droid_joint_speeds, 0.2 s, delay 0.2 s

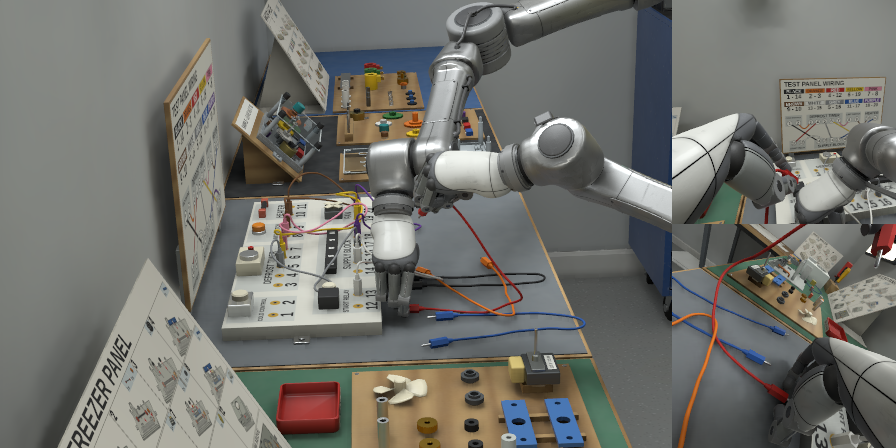R joints 77 11 -92 70 92 -32 -16, 620 188 4, 0 0 -100, 9 100 0, 12, tips 16 31 122, 18 71 123, 7 47 80, -11 43 71. L joints 6 58 -25 131 13 -39 83, 582 253 201, 39 -56 -73, -92 -15 -37, 0, tips 17 -39 133, 17 -61 135, 7 -49 68, -11 -47 60. Torso joints 802. Base. Camera 664 1783 734, 3 -94 -34, -100 -2 -5

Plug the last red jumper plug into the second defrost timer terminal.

[0.00, -0.01, -0.01, 0.00, -0.01, 0.01, 0.01, 0.95, 0.006, 0.024, 0.000, 0.006, -0.027, -0.002, 0.000, 0.000, 0.000, 0.000, 0.000, 0.000, 0.00, 0.00, 0.00, 0.00, 0.00, 0.00, 0.00, 1.00, 0.000, 0.000, 0.000, 0.000, 0.000, 0.000, 0.000, 0.000, 0.000, 0.000, 0.000, 0.000, 0.000, 0.000, 0.000, 0.00]
